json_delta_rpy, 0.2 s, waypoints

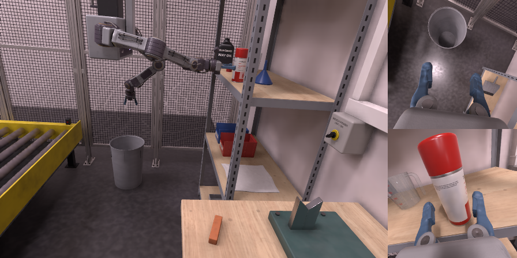R 674 -119 1308, 100 7 0, 7 -100 0, 72. L 9 334 912, -8 37 -93, 98 20 0, 72. Base. Camera 463 -1407 1468, 3 92 -39, 100 1 8

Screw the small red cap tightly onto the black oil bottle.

{"right": {"position": {"x": -26.0, "y": -2.1, "z": 2.0}, "rotation": {"roll": 0.1, "pitch": 0.1, "yaw": 0.2}}, "left": {"position": {"x": -0.4, "y": 0.4, "z": -0.2}}, "base": {"forward": 0.1, "left": 0.0, "turn_left": 0.0}}
